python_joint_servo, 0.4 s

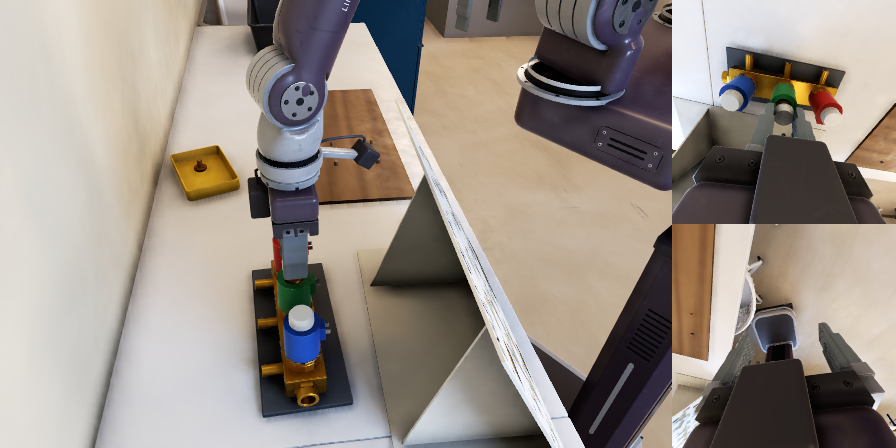R joints -6 23 25 95 0 37 6, 453 -145 217, 0 0 -100, 0 -100 0, 94. L joints 75 29 33 92 0 25 -15, 158 559 136, 0 0 -100, 87 -49 0, 28. Torso joints 786. Base. Camera -235 828 571, 59 -51 -63, -64 -77 2
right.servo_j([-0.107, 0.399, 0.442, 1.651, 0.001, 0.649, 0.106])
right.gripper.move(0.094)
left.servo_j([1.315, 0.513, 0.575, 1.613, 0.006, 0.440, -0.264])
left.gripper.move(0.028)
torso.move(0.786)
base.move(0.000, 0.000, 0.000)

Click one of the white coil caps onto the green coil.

left.servo_j([1.316, 0.536, 0.580, 1.599, 0.007, 0.426, -0.265])
left.gripper.move(0.018)
